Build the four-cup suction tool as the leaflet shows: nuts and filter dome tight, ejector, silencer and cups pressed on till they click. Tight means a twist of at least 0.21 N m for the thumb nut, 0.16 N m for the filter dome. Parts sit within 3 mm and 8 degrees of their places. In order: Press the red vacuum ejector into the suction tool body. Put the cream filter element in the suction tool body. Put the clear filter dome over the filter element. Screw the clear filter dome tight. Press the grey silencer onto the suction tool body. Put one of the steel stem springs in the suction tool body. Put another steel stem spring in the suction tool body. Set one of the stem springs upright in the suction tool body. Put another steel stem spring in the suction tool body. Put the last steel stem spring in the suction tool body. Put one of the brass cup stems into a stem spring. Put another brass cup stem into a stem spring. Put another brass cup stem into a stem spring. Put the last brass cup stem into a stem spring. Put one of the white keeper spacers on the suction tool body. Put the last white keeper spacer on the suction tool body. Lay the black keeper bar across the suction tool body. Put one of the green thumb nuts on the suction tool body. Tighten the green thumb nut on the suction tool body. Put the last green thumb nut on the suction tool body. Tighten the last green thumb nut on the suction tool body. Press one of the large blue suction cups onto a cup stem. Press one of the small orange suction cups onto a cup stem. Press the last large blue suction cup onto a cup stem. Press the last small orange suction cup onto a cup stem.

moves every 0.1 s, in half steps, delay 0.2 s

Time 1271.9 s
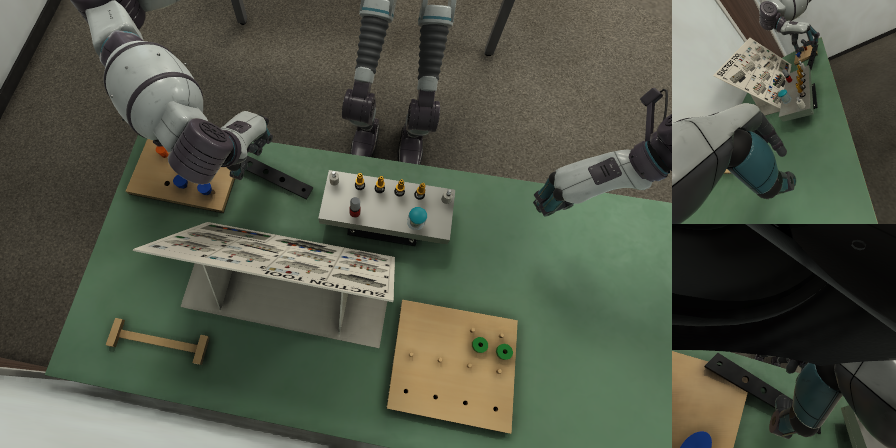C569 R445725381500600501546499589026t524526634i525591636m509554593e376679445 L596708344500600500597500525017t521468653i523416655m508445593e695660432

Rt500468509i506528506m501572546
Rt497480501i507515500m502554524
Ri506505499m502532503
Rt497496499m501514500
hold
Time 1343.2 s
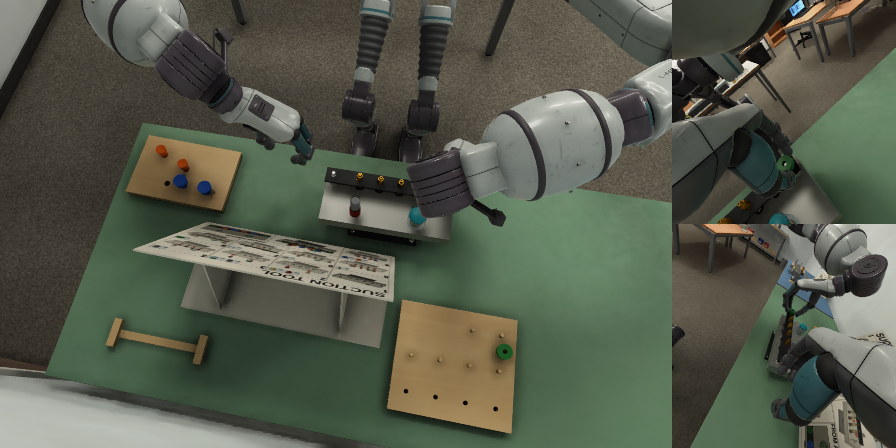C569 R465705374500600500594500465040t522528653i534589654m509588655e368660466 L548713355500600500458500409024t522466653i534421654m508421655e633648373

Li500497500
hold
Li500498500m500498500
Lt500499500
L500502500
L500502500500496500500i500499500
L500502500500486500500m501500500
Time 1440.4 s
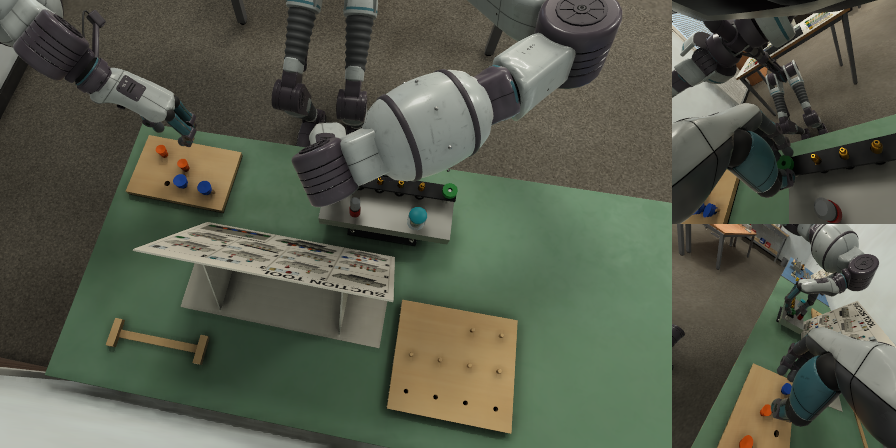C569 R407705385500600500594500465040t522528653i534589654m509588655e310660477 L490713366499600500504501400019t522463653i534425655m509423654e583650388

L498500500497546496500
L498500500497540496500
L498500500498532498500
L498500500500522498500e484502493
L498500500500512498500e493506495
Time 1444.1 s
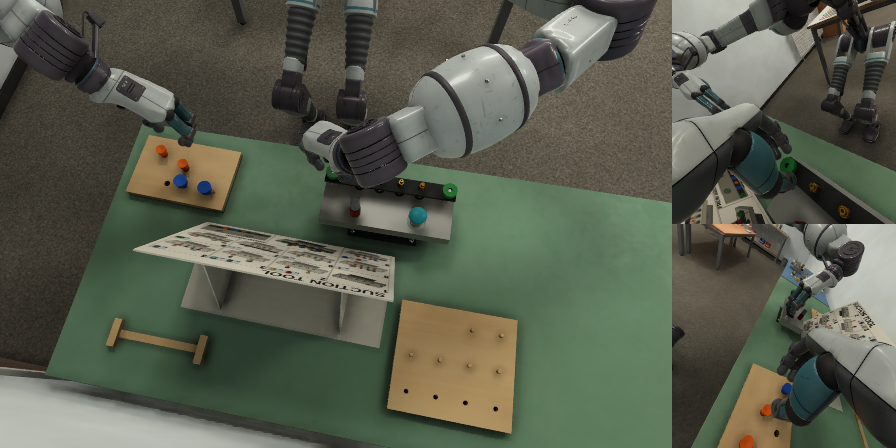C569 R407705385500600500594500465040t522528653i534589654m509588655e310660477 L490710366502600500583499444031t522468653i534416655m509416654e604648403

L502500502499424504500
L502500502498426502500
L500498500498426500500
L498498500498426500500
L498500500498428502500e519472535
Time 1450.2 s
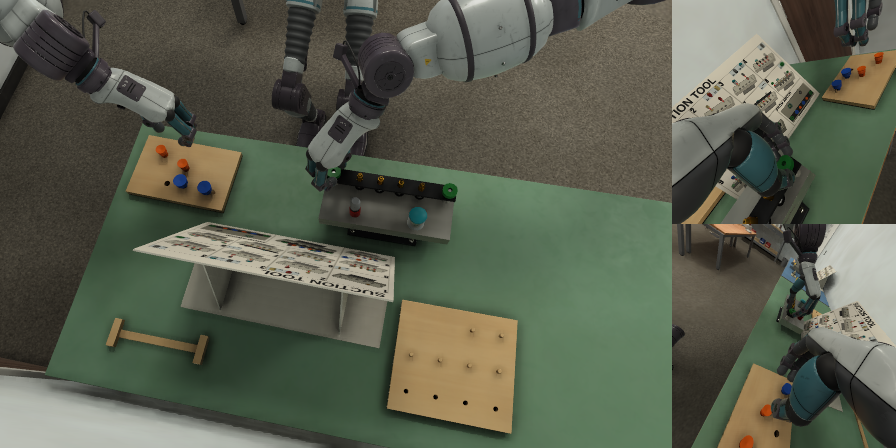C569 R407705386500600500594500465040t522528653i534589654m509588655e310660477 L490713366500600500573500568020t521463653i534423655m508424654e617638419

L500500498500552500500e503520495
L500500498502552500500
L500500498502552502500
L498500498502552500500
L498500500502552500500
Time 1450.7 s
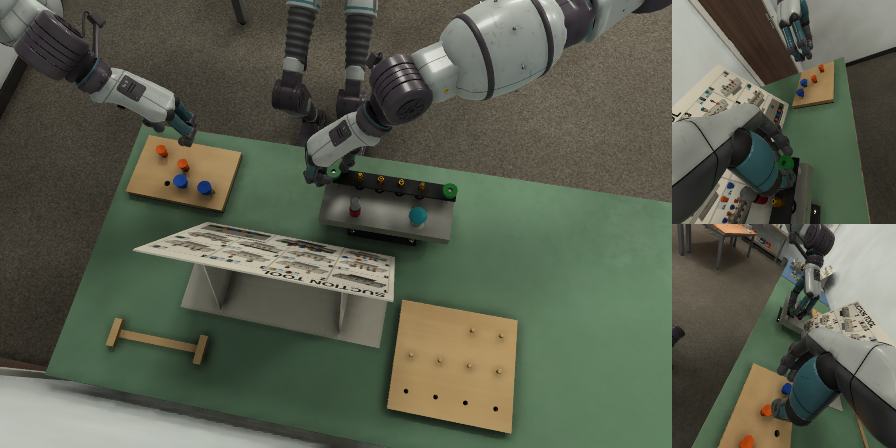C569 R407705385500600500594500465040t522528653i534589654m509588655e310660477 L490713366500600499596500529020t522463653i534423655m508424654e618643418

L498500500502552500500
L498500500502552500500
L498500500502552500500
L498500500502554498500i498507498
L498500500502554498500e466516462
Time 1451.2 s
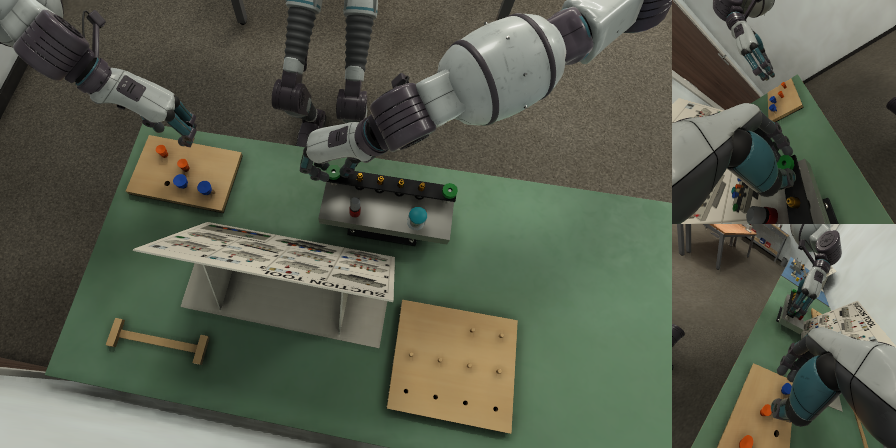C569 R407705385500600500594500465040t522528653i534589654m509588655e310660477 L490713366499600499599500485019t522463653i534423655m508424654e613647412

L498502500502552498500
L498502500502552500500
L498500500502552498500
L498500500502554498500t498487497
L498500500502554498500
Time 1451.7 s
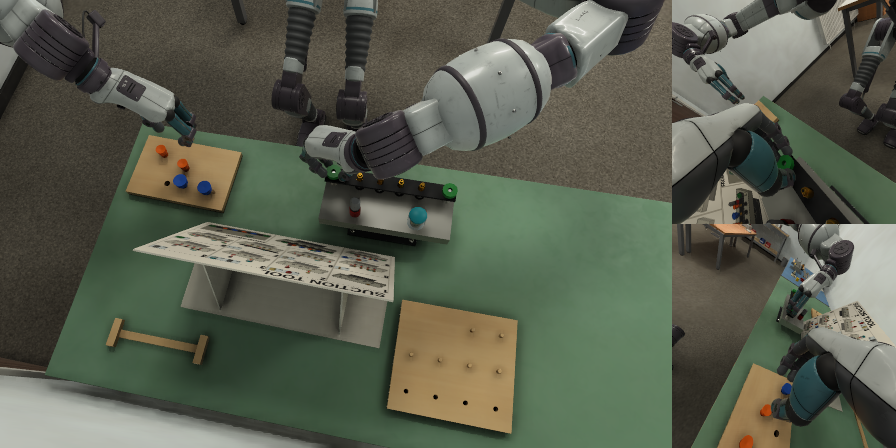C569 R407705385500600500594500465040t522528653i534589654m509588655e310660477 L490713366499600499582501443019t522463653i533422655m508424654e605650403

L498500500502554498500
L498502500501552496500
L498502500501552496500
L498500500500552498500e451504466
L498500500500554498500e453506468
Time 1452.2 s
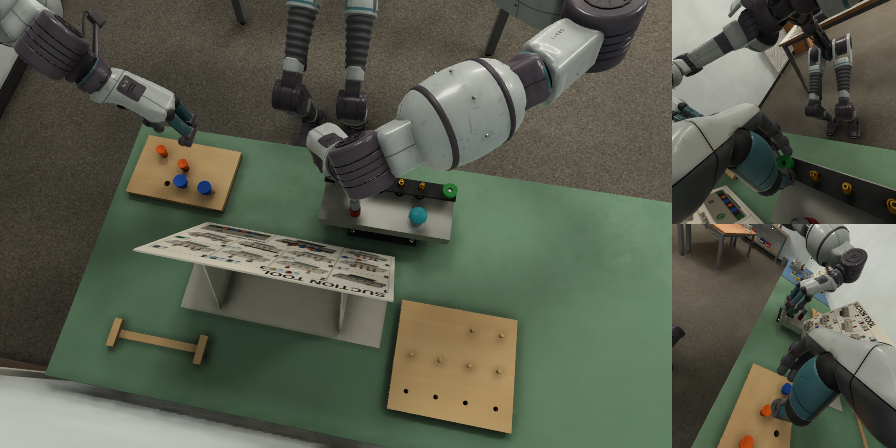C569 R407705385500600500594500465040t522528653i534589654m509588655e310660477 L490713366499600500549500413019t521463653i533422655m508424654e594650395

L498502500499554496500
L498500500499554496500
L498502502501552496500
L498500500502552498500
L498500500500552498500
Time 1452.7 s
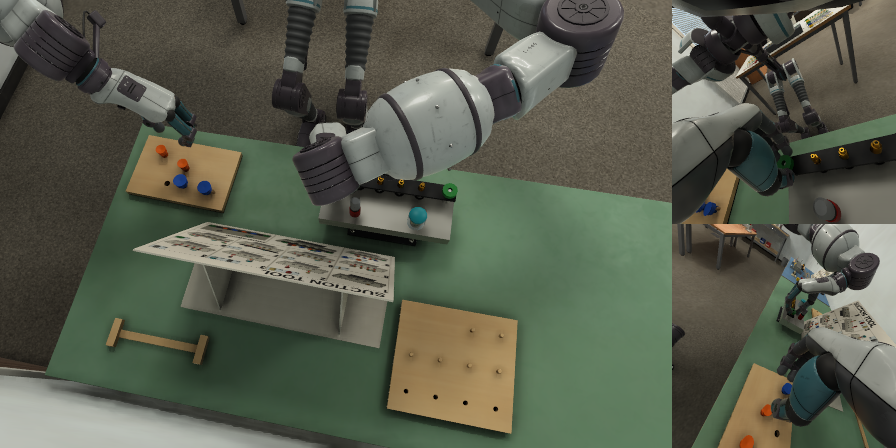C569 R407705386500600500594500465040t522528653i534589654m509588655e310659477 L490713365499600500505500400019t521463653i533422655m508424654e584650389

L500500502499552496500
L498500502499546496500
L498500502499538496500e475502488
L498500502500528498500
L498500502500518498500
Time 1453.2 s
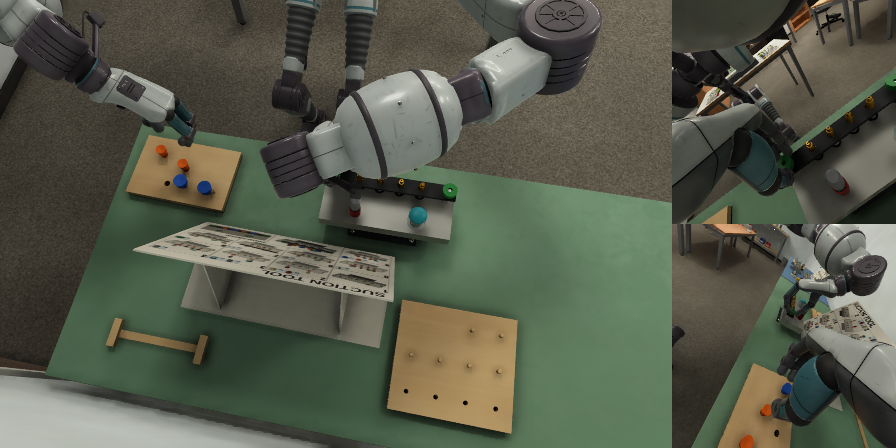C569 R407705385500600500594500465040t522528653i534589654m509588655e310659477 L490713365499600500466500406019t521463653i533422655m508423654e576649385

Lt498487496i499508497m501503499
hold
hold
Lt499492498i499505499m500502499
Lt500499500i500501500m499501500
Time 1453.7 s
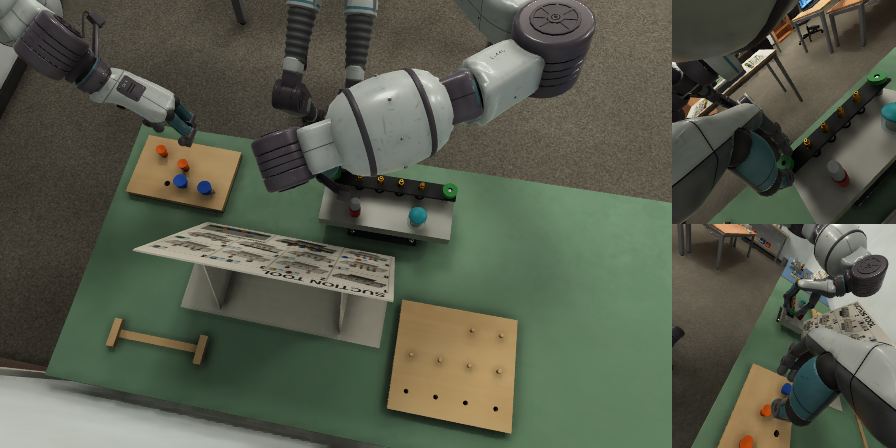C569 R407705385500600500594500465040t522528653i534589654m509588655e310659477 L490713365499600500458500409019t520463653i534423654m509423654e575650384

Lt501500500i500499500m499500500
Lt500501500m500499500
Li499499500
Lt500501500i499499500m500498500
Lt500504500i499496500m500496500
Lt500504500i500495500m500496500
hold
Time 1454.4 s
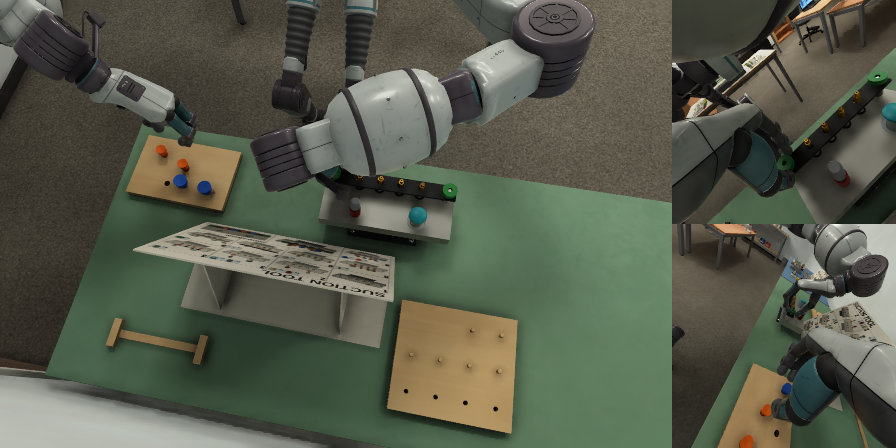C569 R407705385500600500594500465040t522528653i534589654m509588655e310659477 L490713366500600500458500409024t521465653i533420655m509421654e575650384

Lt500501500i500499500m500498500
L502498500500498500500t500499500
L502496500500492500500m500499500
L502494500500484500500
L500492500500476500500m500499500
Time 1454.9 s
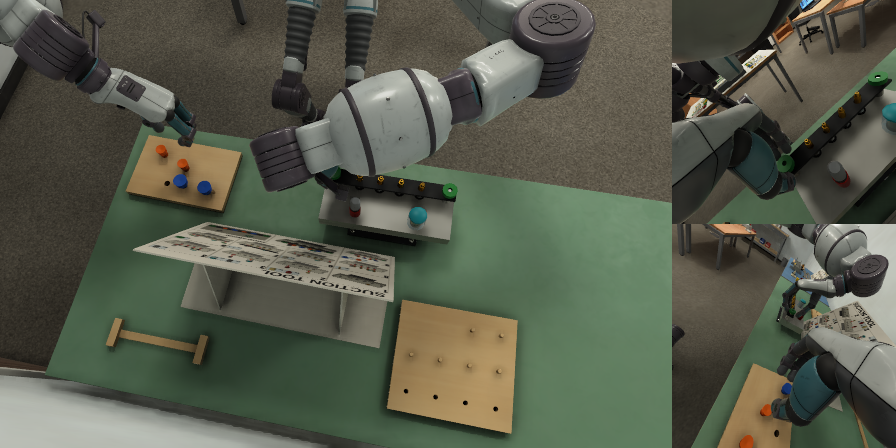C569 R407705385500600500594500465040t522528653i534589654m509588655e310659477 L490713366500600500459500409031t521469653i533416655m509417654e575650384

L500490500500468500500
L498490500500462500500
L500494500500458500500
L500498500500454500500
L502498500500446502500e543508521
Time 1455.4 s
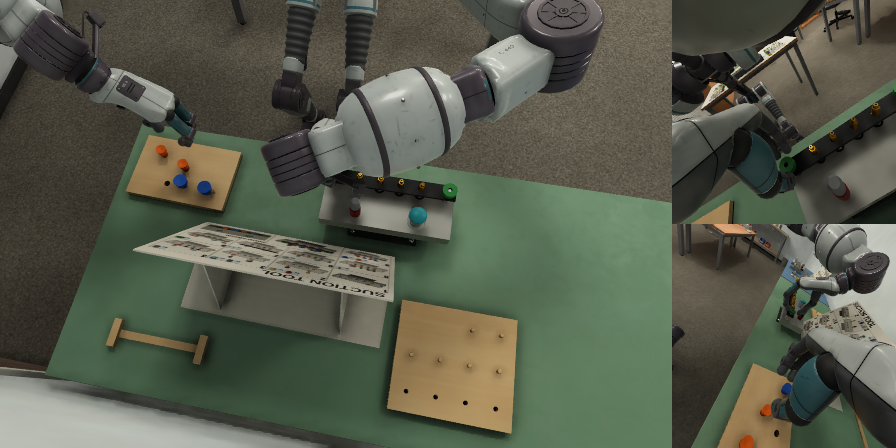C569 R407705385500600500594500465040t522528653i534589654m509588655e310659477 L490710366500600500484500401031t521468653i533417654m509416654e580648387

L502498500500436502500e552508527
L502500500500428502500e561508533
L500498500500424502500e564504539
L500498502500424502500
L502502502500424502500
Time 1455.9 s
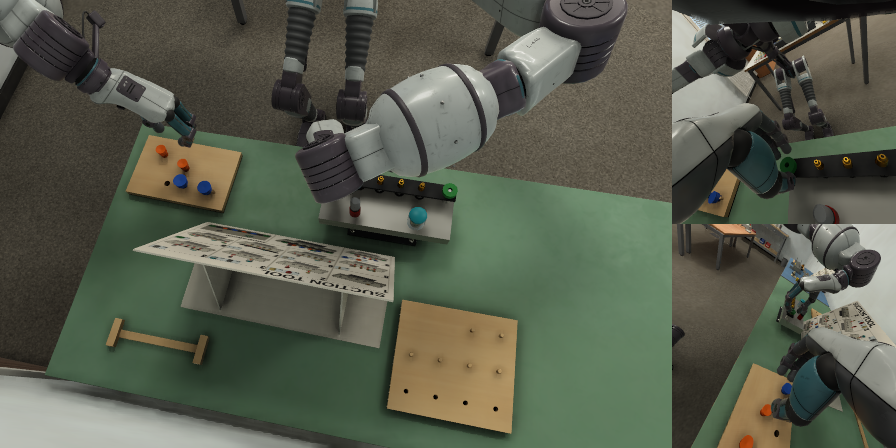C569 R407705385500600500594500465040t522528653i534589654m509588655e310659477 L490710365501600500536500407031t521468653i533417654m509416654e592649393

L500498500498424502500
L502500500498424502500
L500500500498424502500
L500500500498424502500
L500500500498424502500e552494551
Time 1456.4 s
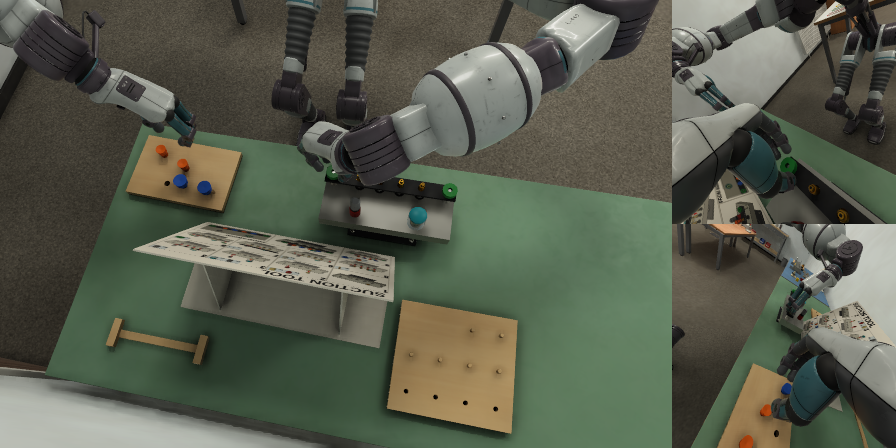C569 R407705385500600500594500465040t522528653i534589654m509588655e310660477 L490710366501600500586499448031t521468653i533417654m509416654e606647405

L502500502498424502500
L502500502498426502500
L500502502498426502500
L498500500498428502500
L498498500498430500500e511466528
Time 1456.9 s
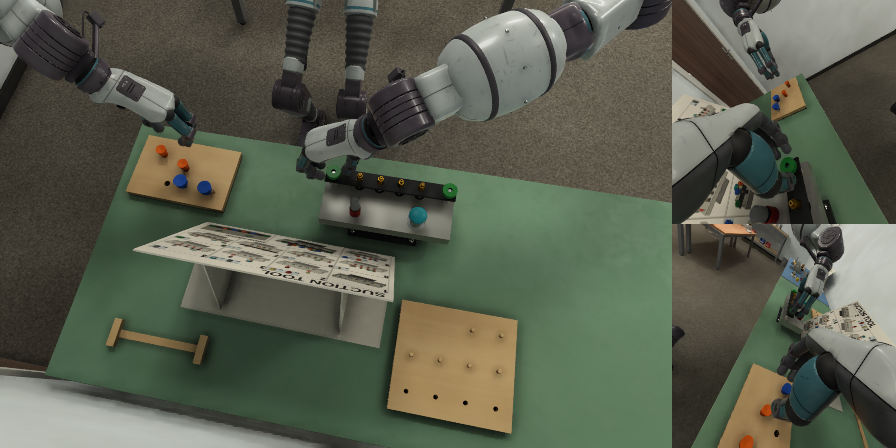C569 R407705386500600500594500465040t522528653i534589654m509588655e310659477 L490710366501600501599499511031t521468653i533417654m509416654e616642416

L500498502498434500500e504470520
L500500502496434501500e496472511
L500500500496432499500e491480498
L500502502498428498500e481482485
L500500500498426498500e467474476
